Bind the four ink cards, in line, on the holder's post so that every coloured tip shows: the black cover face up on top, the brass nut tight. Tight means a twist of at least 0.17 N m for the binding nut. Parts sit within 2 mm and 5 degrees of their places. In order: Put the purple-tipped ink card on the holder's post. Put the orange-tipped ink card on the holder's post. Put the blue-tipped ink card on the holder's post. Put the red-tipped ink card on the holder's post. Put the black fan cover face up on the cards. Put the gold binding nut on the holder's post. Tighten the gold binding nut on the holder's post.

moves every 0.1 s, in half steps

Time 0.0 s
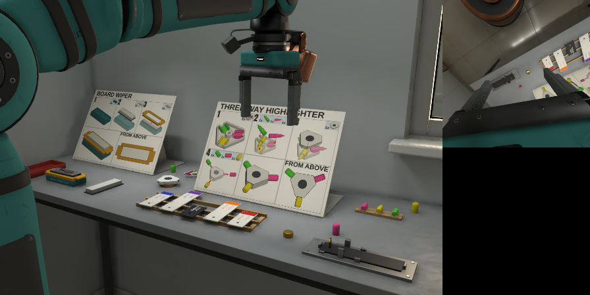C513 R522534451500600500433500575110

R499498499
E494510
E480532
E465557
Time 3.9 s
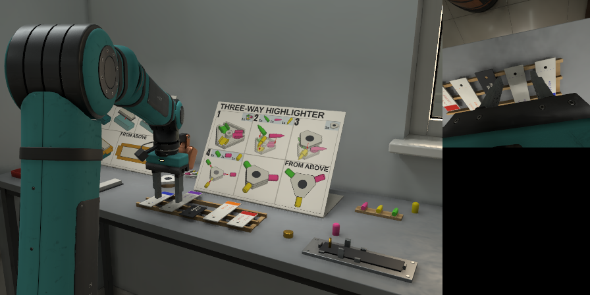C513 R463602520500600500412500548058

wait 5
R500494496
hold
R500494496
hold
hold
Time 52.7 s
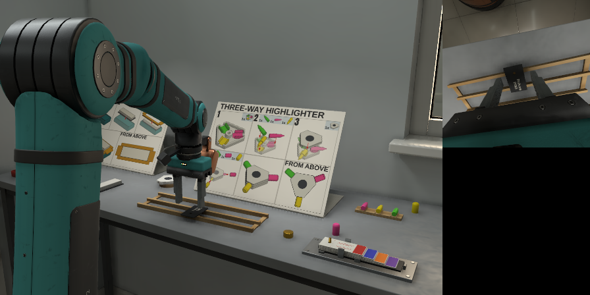C513 R478602510500600500412500548058

R505518493500500500492
R505524493
R503522496
R501518497
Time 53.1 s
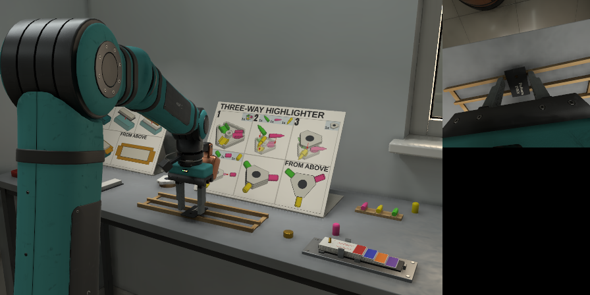C513 R479606509500600500412500548050

R501514497
R501508497
hold
hold
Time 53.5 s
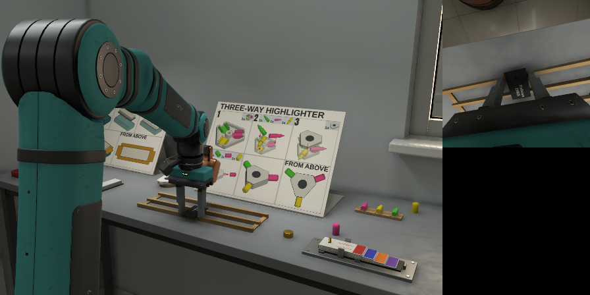C513 R479608509500600500412500548050

R501498497500498500486
hold
hold
R499498498
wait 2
R499480498
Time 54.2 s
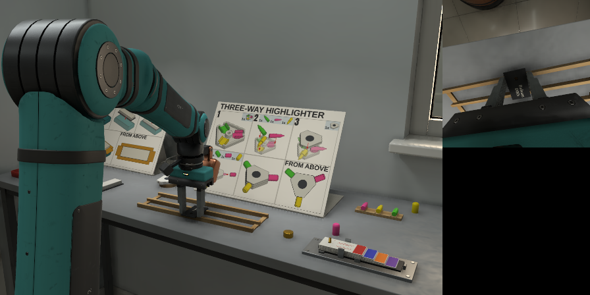C513 R479608509500600500412500547043

R501460497502502499500
R509430491502506499500
R525414482500514500500
R558426464500534500500
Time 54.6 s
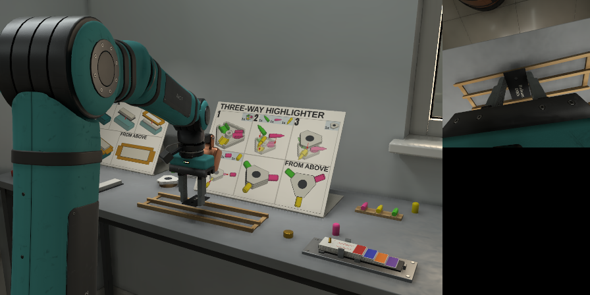C513 R481598508500600500414500550043

R591452445500554500500
R610480431500566500500
R616492428499568498500
R618496428499570499500
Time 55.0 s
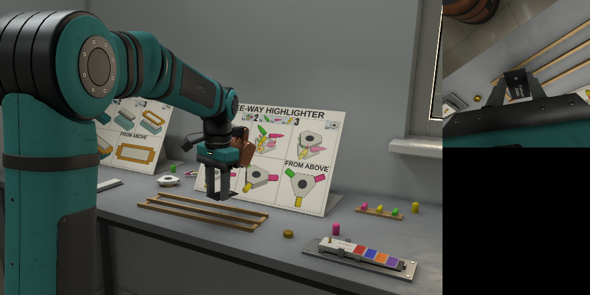C513 R499592497499600500439499579043

R621498429498570499500
R623498429498570499500
R623500429499570497500
R622500429499570497500
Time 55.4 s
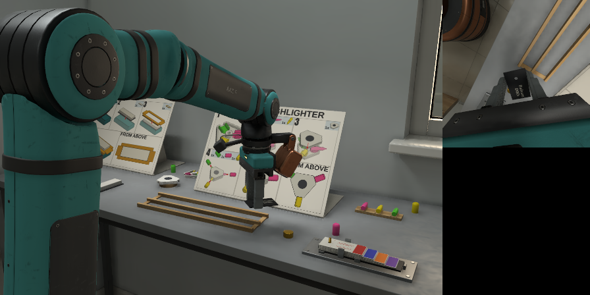C513 R522592484499600500480500598043

R621500429498570498500
R621500428498570498500
R618502427500570498500
R609508430500564498500
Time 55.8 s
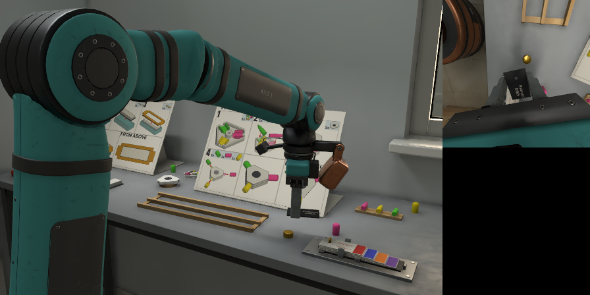C513 R544592471499600500525500597043

R596518440499556498500
R568534459497540499500
R542546476499524498500
R517542490499510498500
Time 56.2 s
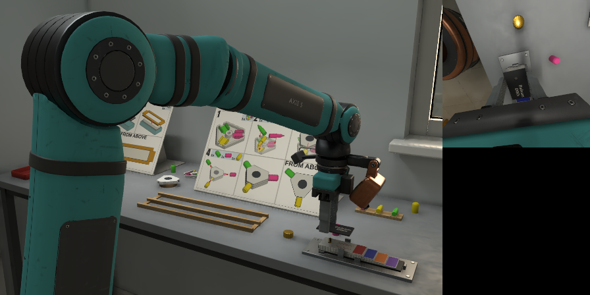C513 R558598463499600500551500586043

R507526496
R499510498
hold
hold
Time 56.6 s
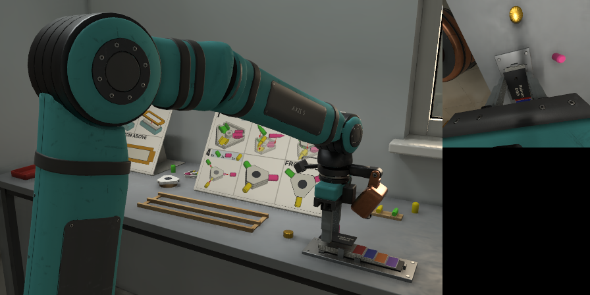C513 R559601462500600500553500585043

R500498500
hold
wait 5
R497498499
hold
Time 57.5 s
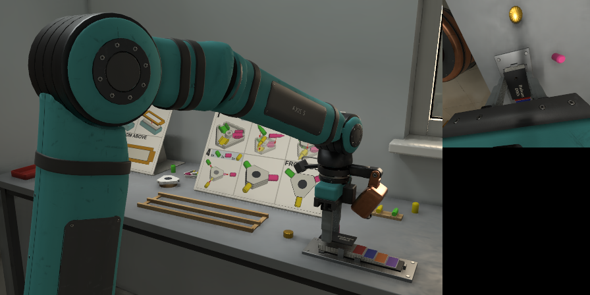C513 R559602463500600500553500585043

hold
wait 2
R501498497
R502500496
R502502496
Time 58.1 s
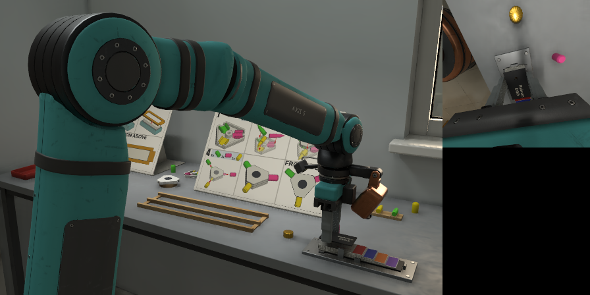C513 R559602462500600500553500585043

R502506499
R500508500
R497510499
R499510498
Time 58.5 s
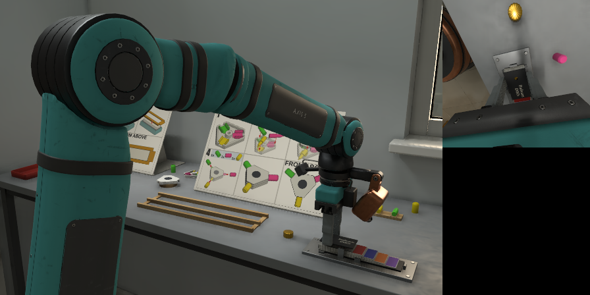C513 R560603462500600500553500585043

R499506498
R500504500
R498500501
R497500502
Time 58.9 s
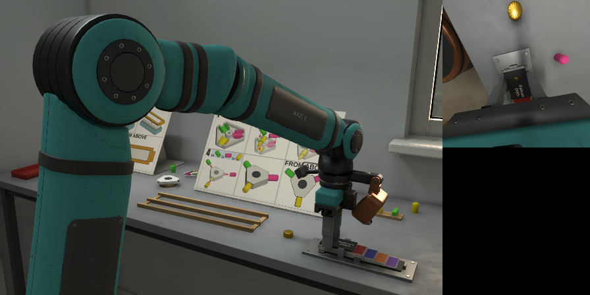C513 R560605462500600500553500585043

R496500500
hold
R498500497
R501498497
